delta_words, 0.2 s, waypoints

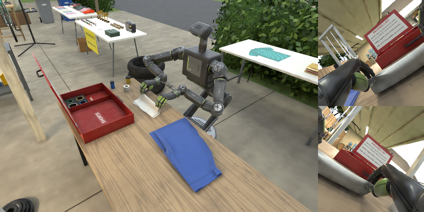R -124 824 1335, -56 72 -41, -58 -70 -42, 0, tips 16 45 122, 22 60 126, 4 57 125, -13 52 121, -28 54 109. L -2 827 1163, -56 72 -41, 58 69 43, 0, tips 16 -44 122, 21 -60 126, 4 -59 125, -13 -53 122, -28 -55 109. Base. Camera 890, 0 58 81, 100 0 0

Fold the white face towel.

R right 14 down 18 away 10 tipnear 1 tipleft 2 open 1t502518491i498484494m500494498r500501500l500501500 L right 14 down 19 away 10 tipnear 1 tipleft 1 close 1t502481491i499516494m500507497r500500500l500500500 B500500500
